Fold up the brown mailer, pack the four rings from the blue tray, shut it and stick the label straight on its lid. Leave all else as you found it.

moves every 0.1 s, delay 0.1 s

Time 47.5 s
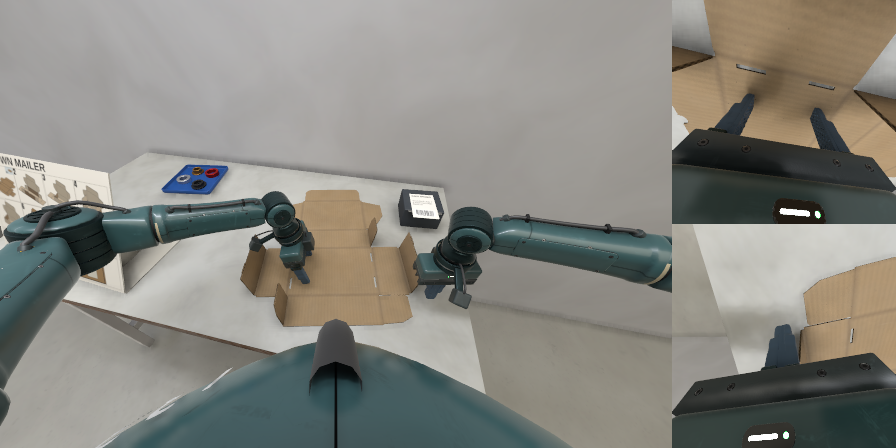C544 R557618314499600500400499498000e622549279 L483628339519598500499500600079e409556301 E500545

hold
hold
R495506501
R490512501
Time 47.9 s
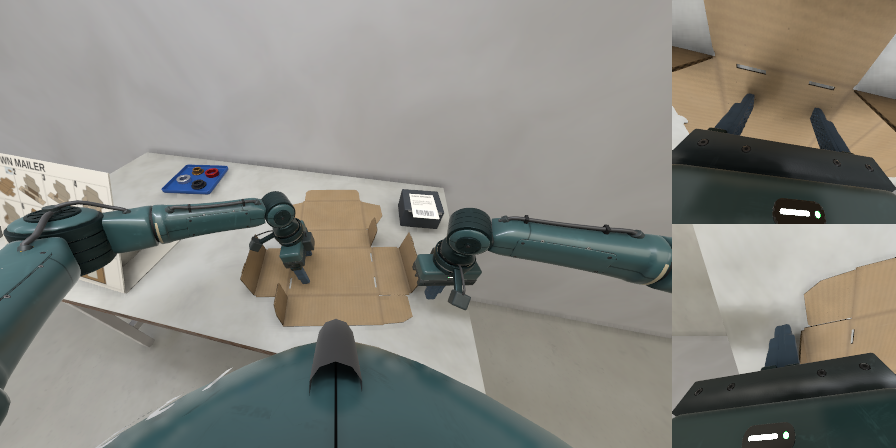C544 R557618314500600500400500498000e622550279 L483628339519598500499500600079e409556301 E500545

R487520500
R487523501
R490522501
R494516501
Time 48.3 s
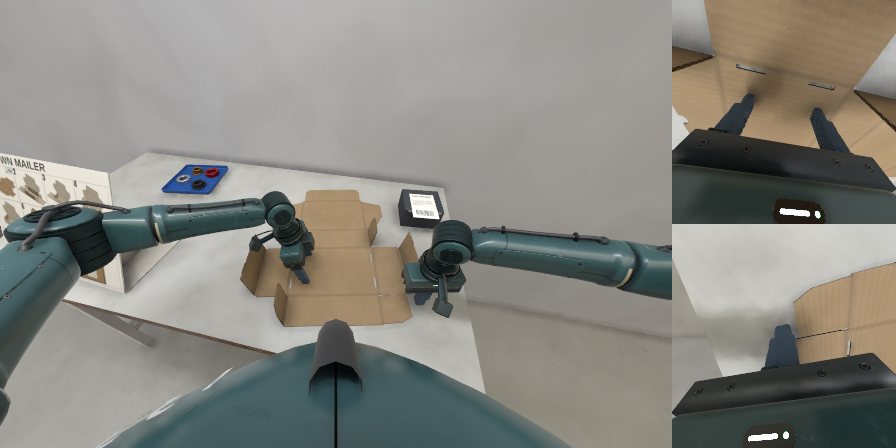C544 R551627313500600500400500498000e618555283 L483628339519598500499500600079e409556301 E500545

R495509501
R494504501
R493501501
R492498501499500501500
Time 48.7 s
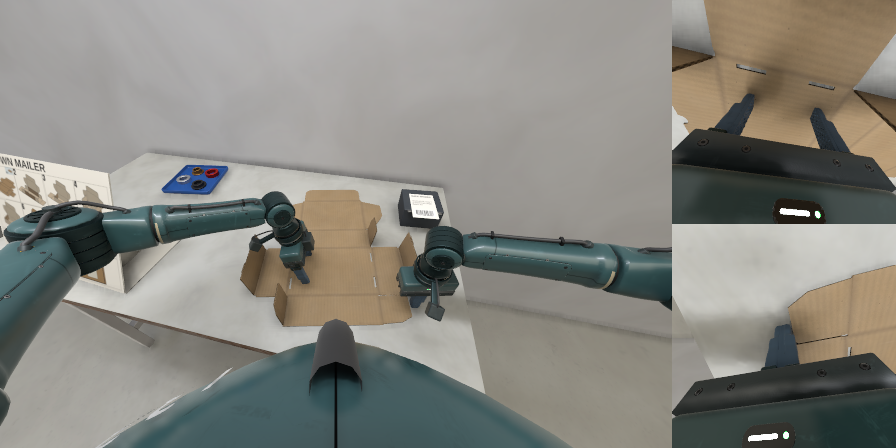C544 R550629313501600500400501498000e617556284 L482628339519598500499500600079e409556302 E500545

R494492502
R493487502
R492484502
R490482502500500503500
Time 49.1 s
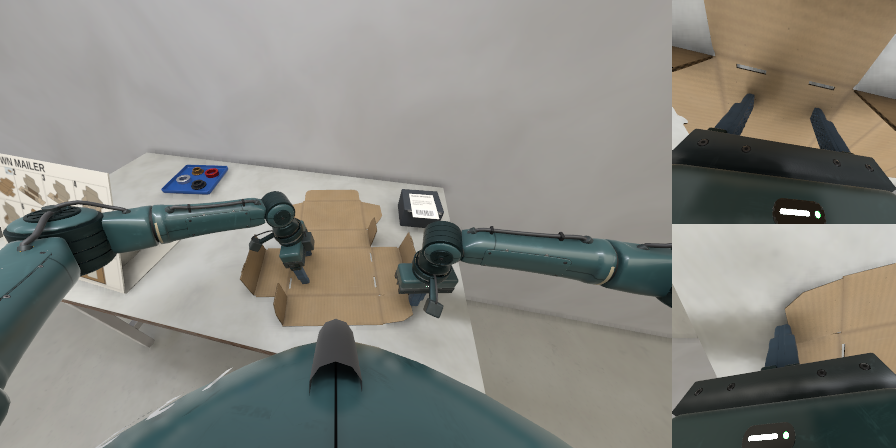C544 R549625313502600500400502498000e616555285 L482628339519598500499500600079e409556301 E500545

R487482501500500505500
R484484501500499507500
R480486501500499510500
R477489501500500512500e500497500
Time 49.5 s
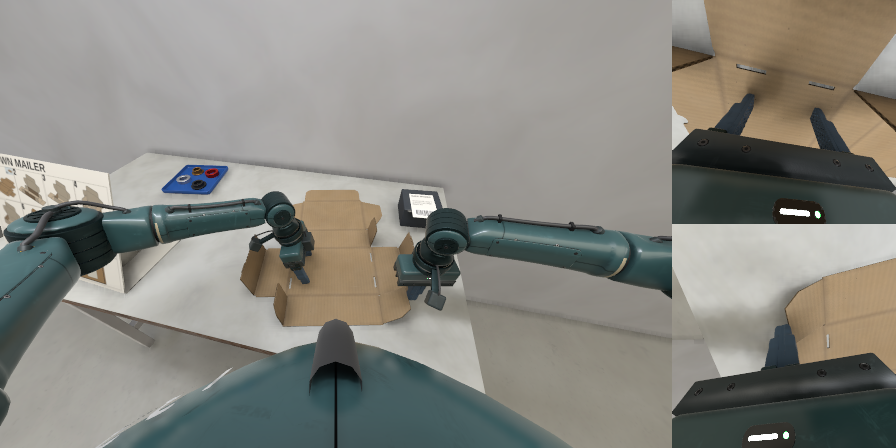C544 R546618313496600500400496498000e616553285 L482628339519598500499500600079e409556302 E500545

R472494501500500513500
R471497501499500513500
R471499501499500514500
R471502501500500514500
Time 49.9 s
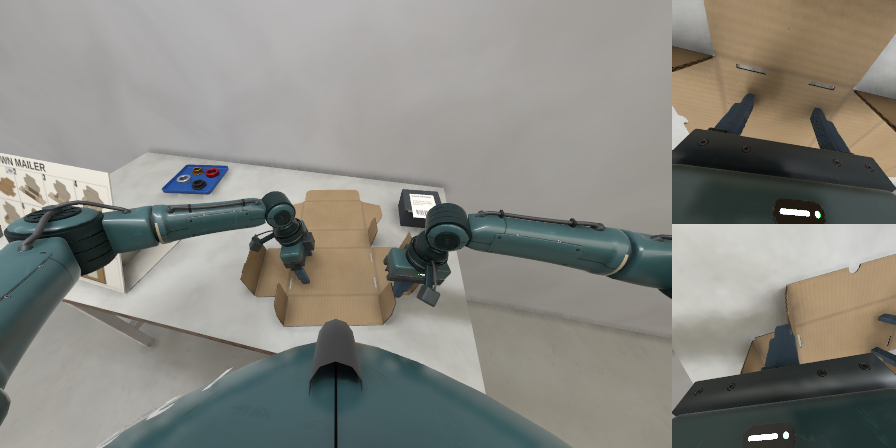C544 R535614313479598499402479498000e616553286 L483628339519598500499500600079e409556301 E500545

R472508502500500512500
R473513502500500509500
R477518501500500506500
R481521501
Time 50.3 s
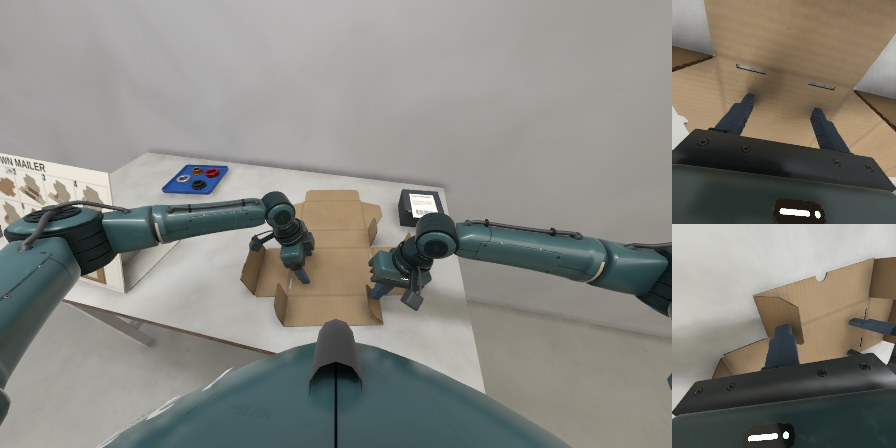C544 R523618313464593500407464498000e614558286 L483628339519598500499500600079e409556301 E500545

R487522501
R492519502
R499507502
R505495502
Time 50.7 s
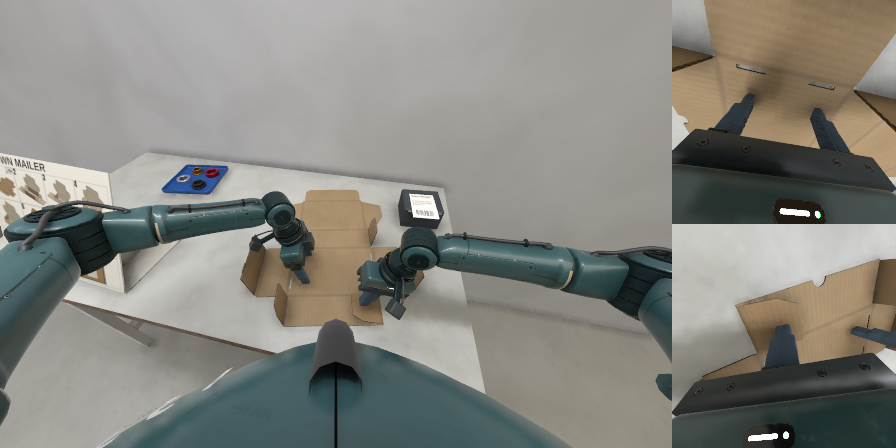C544 R518625313463593500407463498000e609564288 L483628339519598500499500600079e409556301 E500545

R513483502e512486496
R520478502e518482491
R528478502e522481485
R531481502
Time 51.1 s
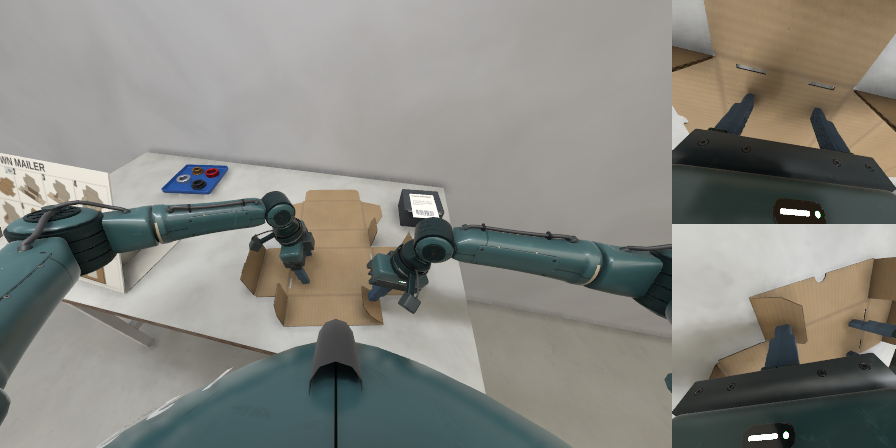C544 R526617313463593500407463498000e616557284 L483628339519598500499500600079e409556301 E500545

R527480501500497500500
R518477499501492499514
R504480494502483497506
R490486487504473494509
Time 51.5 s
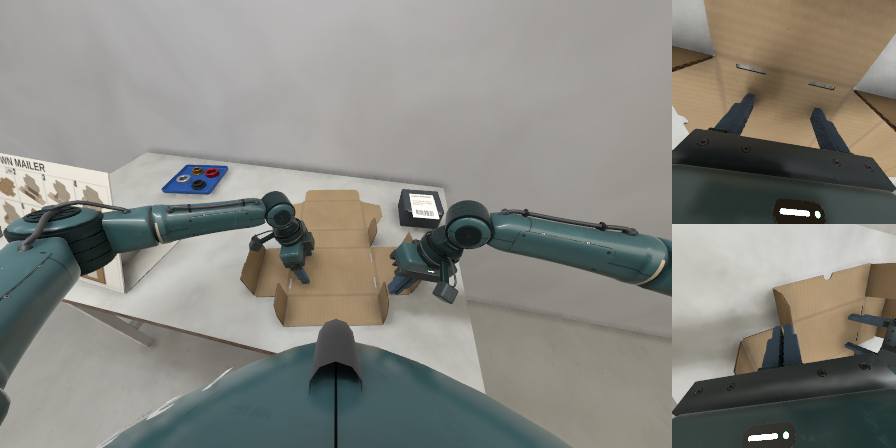C544 R534609312464593499407464490007e621552280 L483628339519598500499500600079e409556301 E500545

R478494482506463493500
R473499479508458492519
R472502478508456492500e464499535
R472502478508456492510e459496535
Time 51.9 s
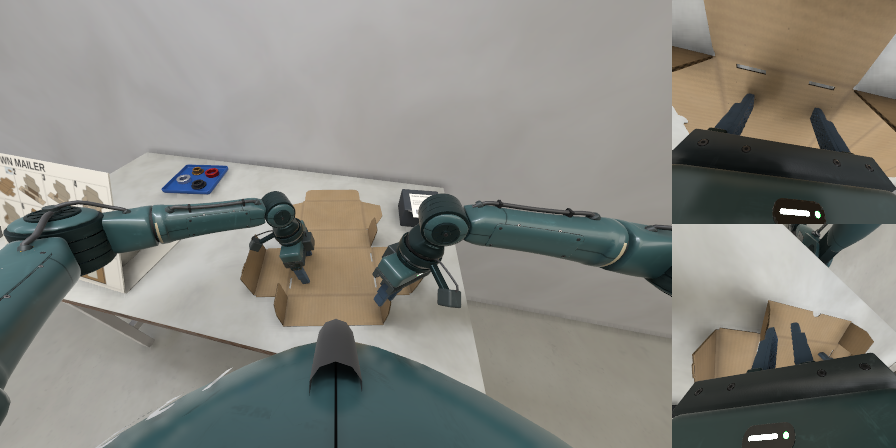C544 R525606304476597492423476441021e613552289 L483628339519598500499500600079e409556301 E500545

R471501478508455492500
R471502478508456492510
R474507481507460493500
R478513485506466494506
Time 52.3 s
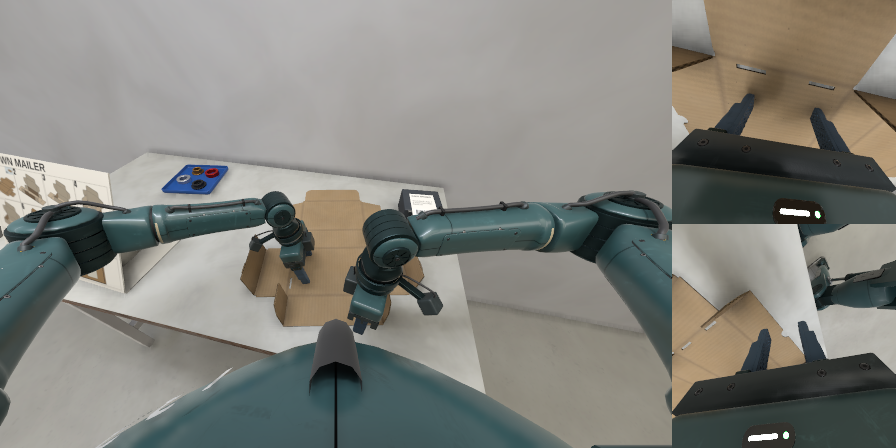C544 R513607294493600494473492404040e595551303 L483628339519598500499500600079e409556301 E500545

R485526490504477496500
R491535494502487498500
R496534498501495499500
R499524500
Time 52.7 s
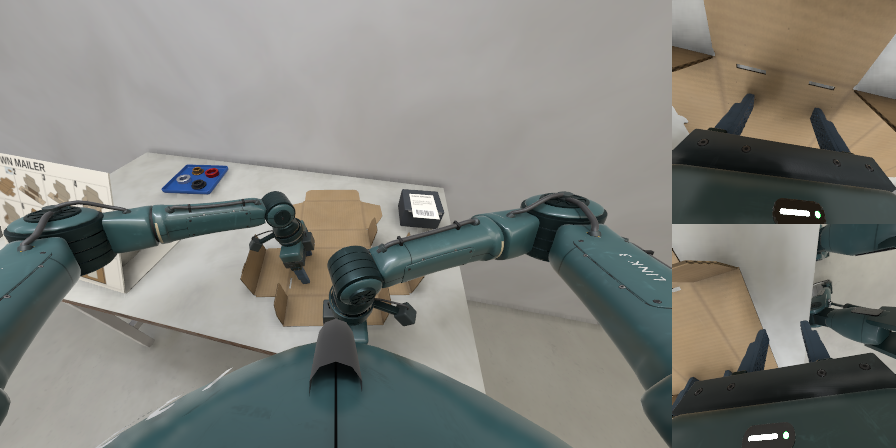C544 R508618290500600498502498400045e582555307 L483628339519598500499500600079e409556301 E500545

R500513501
hold
hold
hold
hold
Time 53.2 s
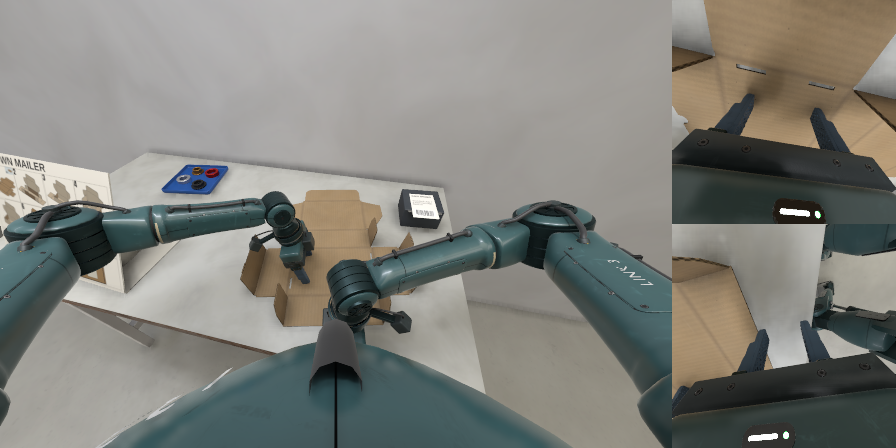C544 R508622289500600499502499400045e581558307 L483628339519598500499500600079e409556301 E500545

hold
hold
R500500502
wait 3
R500506502
R500512503
R499517504e499504499
